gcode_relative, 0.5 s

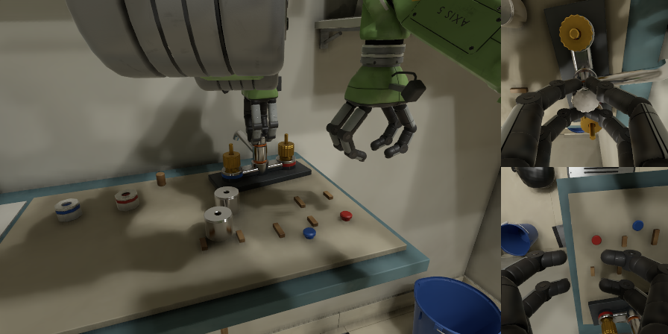R 383 -120 138, 0 0 -100, 0 100 0, 35, tips 19 -26 131, 18 25 131, -18 24 130, -18 -25 131. L 606 9 115, 0 -1 -100, 100 0 0, 2, tips 22 7 144, 18 -11 145, -18 -5 143, -18 7 143. Base. Camera -35 187 336, 89 -21 -41, -24 -97 -3

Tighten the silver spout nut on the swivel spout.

T1 G91 G1 X0.0 Y0.0 Z0.0 A0.0 B0.0 C0.0 S35.3
T2 G91 G1 X0.2 Y0.8 Z-0.2 A0.0 B0.0 C-38.3 S0.0
T2 M100 (thumb) 0.1 2.2 1.3
T2 M100 (index) 0.0 -2.7 3.0
T2 M100 (middle) 0.0 -2.7 1.1
T2 M100 (ring) 0.0 3.3 2.2
